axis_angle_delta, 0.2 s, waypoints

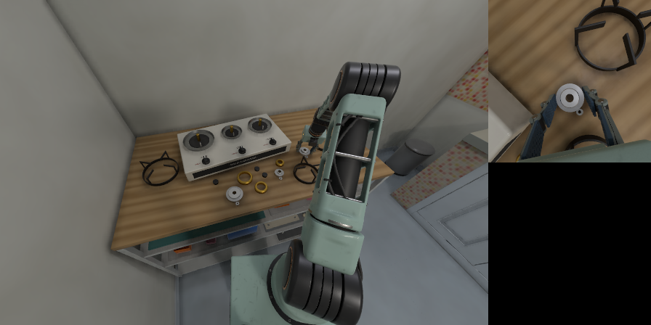R 638 -229 876, 30 -9 -95, -25 -97 1, 61. Camera -2 133 1513, 66 -2 -75, -3 -100 0

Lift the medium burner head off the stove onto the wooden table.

position: 0.0 0.0 -0.3; gripper: 7.8
